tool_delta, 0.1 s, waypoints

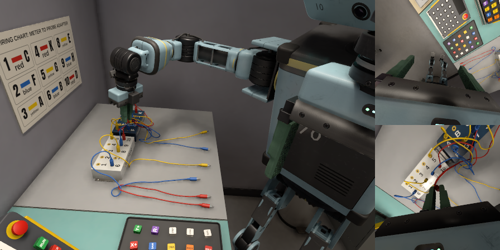R -189 416 691, -8 100 5, 55 0 83, 11. L 151 171 147, -1 100 0, -63 -1 78, 110. Base. Camera 587, 4 53 85, 100 -7 0

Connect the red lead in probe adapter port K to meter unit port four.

R529480503503524490489 L500500499 B500500500
